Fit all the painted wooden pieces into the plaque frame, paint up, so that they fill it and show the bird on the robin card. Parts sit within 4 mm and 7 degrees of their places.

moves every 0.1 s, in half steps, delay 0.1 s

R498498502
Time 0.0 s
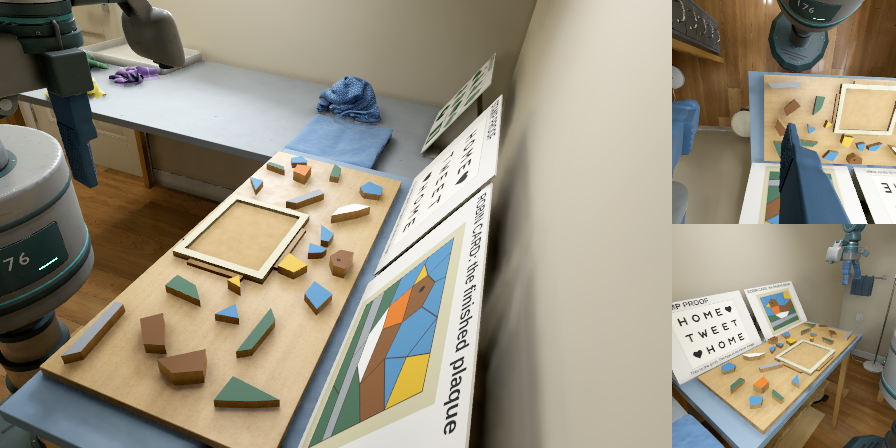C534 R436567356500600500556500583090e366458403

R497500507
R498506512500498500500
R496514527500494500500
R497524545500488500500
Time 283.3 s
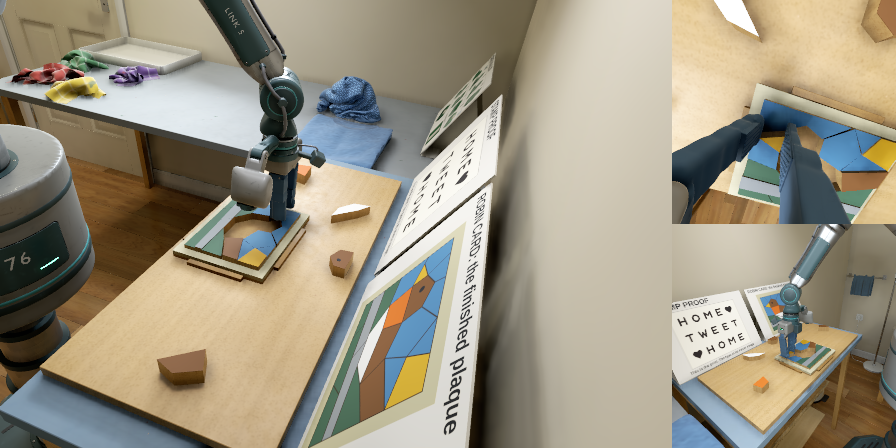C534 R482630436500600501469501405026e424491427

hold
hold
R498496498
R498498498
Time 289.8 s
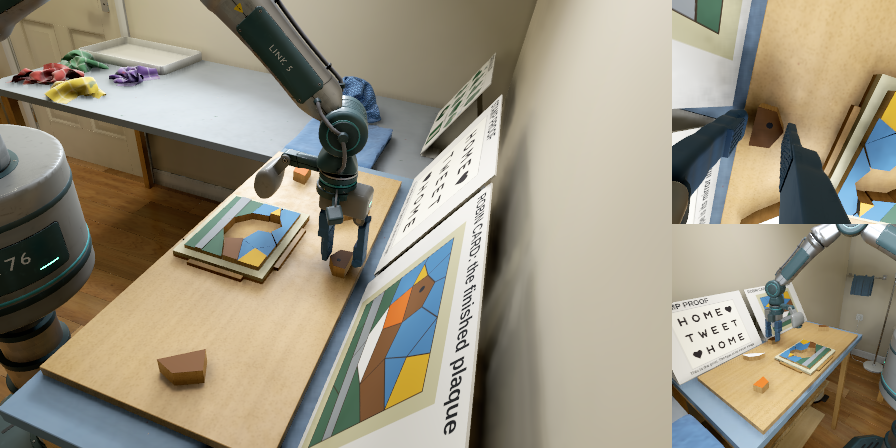C534 R509632409500600500406500534045e436506411

R496506501
hold
hold
R498496500500502498488
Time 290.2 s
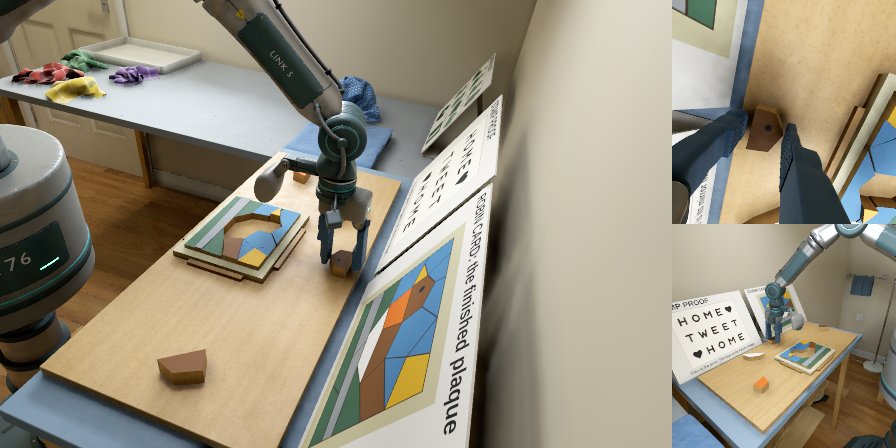C534 R509634409500600500406500534045e436506411

hold
R496498499500500500500
R496498499
hold
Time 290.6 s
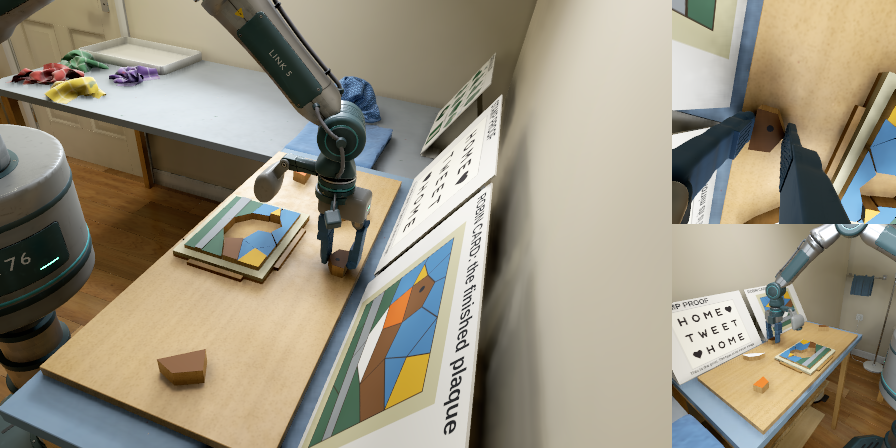C534 R509634409500600500406500535036e436506411

hold
R498498500500500500496
hold
hold
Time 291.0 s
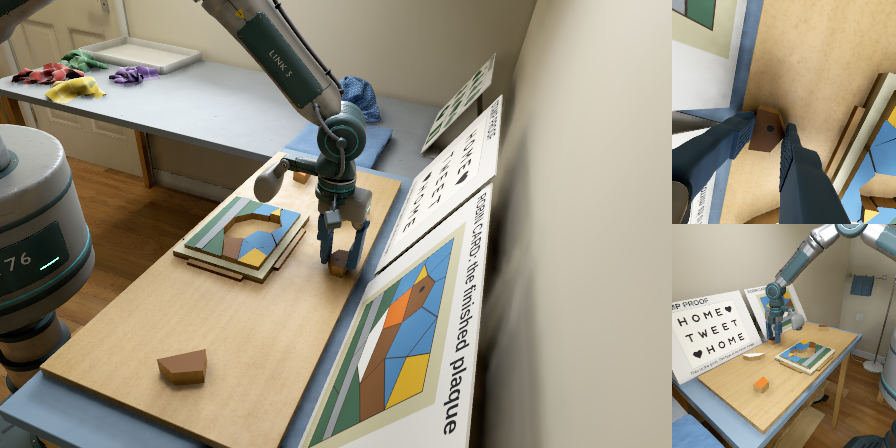C534 R509634409500600500406500535036e436506411

R498484498
R500470498
R498458498
R498456500
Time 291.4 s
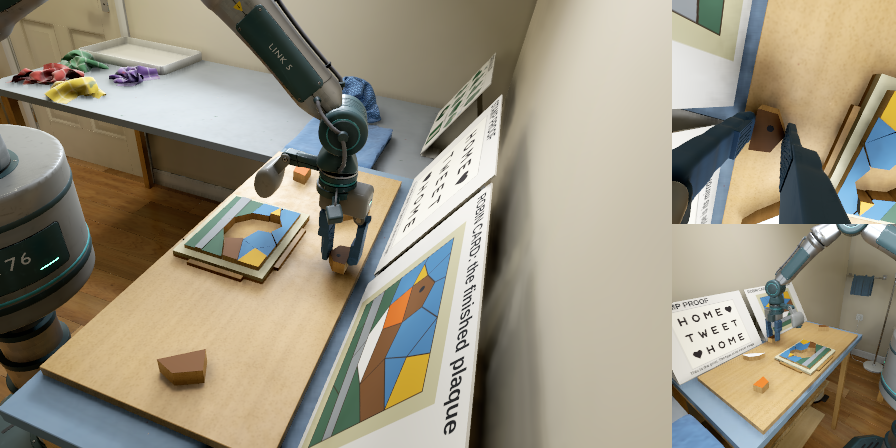C534 R509630409500600500406500535036e435505411

R496462501500504500500
R494476503500506500500
R494488503500510500500
R494492503500516500500
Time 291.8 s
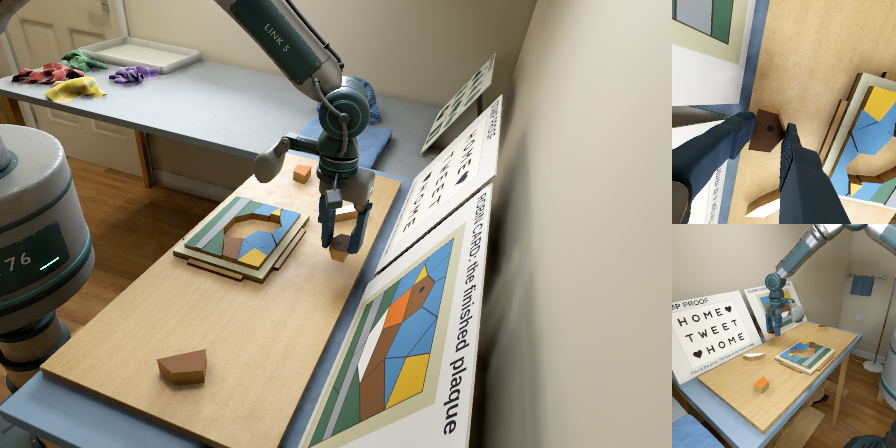C534 R508624409500600500408500539036e433501412

R490494503500524500500
R487496506500530500500
R485496508500538500500
R485498508500544500500
